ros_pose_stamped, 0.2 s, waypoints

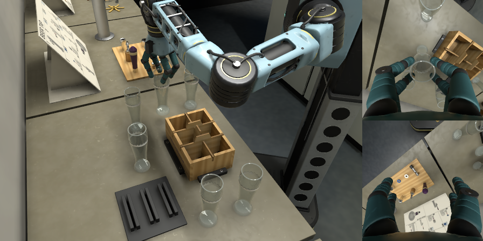R 558 -55 1083, 0 0 -100, 0 100 0, 112, tips 19 -66 131, 19 66 131, -19 66 131, -19 -66 131. L 483 230 996, -1 0 -100, -89 46 1, 29, tips 19 22 131, 19 -23 131, -19 -24 131, -19 24 131. Camera 265 959 1486, 16 -73 -67, -98 -21 0
right_pose: {position: {x: 0.5579, y: -0.0547, z: 1.0827}, orientation: {x: 0.000, y: -1.000, z: 0.001, w: 0.001}}
right_gripper: {position: 0.1117}
right_thumb: {thumb_x: 0.0186, thumb_y: -0.0659, thumb_z: 0.1311}
right_index: {index_x: 0.0186, index_y: 0.0657, index_z: 0.1312}
right_middle: {middle_x: -0.0186, middle_y: 0.0657, middle_z: 0.1312}
right_ring: {ring_x: -0.0186, ring_y: -0.0657, ring_z: 0.1312}
left_pose: {position: {x: 0.4833, y: 0.2301, z: 0.9962}, orientation: {x: 0.518, y: -0.856, z: -0.001, w: 0.004}}
left_gripper: {position: 0.0291}
left_thumb: {thumb_x: 0.0189, thumb_y: 0.0220, thumb_z: 0.1305}
left_index: {index_x: 0.0186, index_y: -0.0233, index_z: 0.1307}
left_middle: {middle_x: -0.0186, middle_y: -0.0243, middle_z: 0.1307}
left_ring: {ring_x: -0.0186, ring_y: 0.0236, ring_z: 0.1311}

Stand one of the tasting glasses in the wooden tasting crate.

right_pose: {position: {x: 0.5574, y: -0.0547, z: 1.0829}, orientation: {x: 0.000, y: -1.000, z: 0.001, w: 0.001}}
left_pose: {position: {x: 0.4831, y: 0.2302, z: 1.0107}, orientation: {x: 0.518, y: -0.856, z: -0.002, w: 0.005}}
left_gripper: {position: 0.0144}
left_thumb: {thumb_x: 0.0189, thumb_y: 0.0120, thumb_z: 0.1275}
left_index: {index_x: 0.0186, index_y: -0.0063, index_z: 0.1257}
left_middle: {middle_x: -0.0186, middle_y: -0.0063, middle_z: 0.1248}
left_ring: {ring_x: -0.0186, ring_y: 0.0034, ring_z: 0.1241}
